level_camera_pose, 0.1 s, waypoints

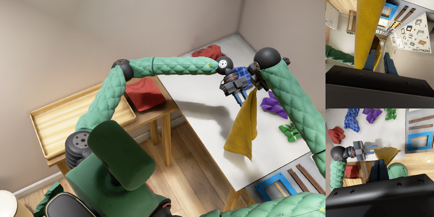R 341 1070 850, 10 97 24, 55 15 -82, 3. L 332 1292 920, 43 36 -83, 89 1 46, 24. Base. Camera 1620, -3 82 57, 100 4 0
R585768462510597524555515418003 L583823480543536417589501546024 B500500500

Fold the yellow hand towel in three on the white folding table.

R585768462510597524555515418000 L583823480544536418588501547009
